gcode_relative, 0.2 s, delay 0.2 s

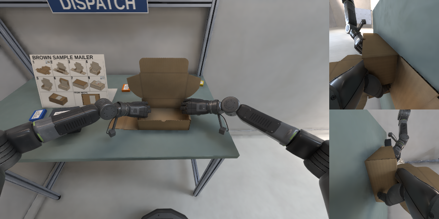R 568 -117 33, 67 30 -68, -20 95 23, 7, tips 19 32 125, 20 54 123, 5 54 123, -13 55 121, -28 57 109. L 571 99 20, 73 -12 -67, 15 99 -1, 0, tips 16 -32 123, 21 -47 125, 5 -48 124, -12 -48 121, -28 -49 109. Base. Head -1 42. Camera 86 1 509, 72 -1 -70, -1 -100 0

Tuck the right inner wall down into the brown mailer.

T1 G91 G1 X0.0 Y-1.2 Z-0.7 A0.0 B0.5 C0.2 S0.0
T2 G91 G1 X0.8 Y-0.6 Z-0.4 A0.1 B0.1 C0.0 S0.2
M100 (base) 0.2 -0.3 0.0
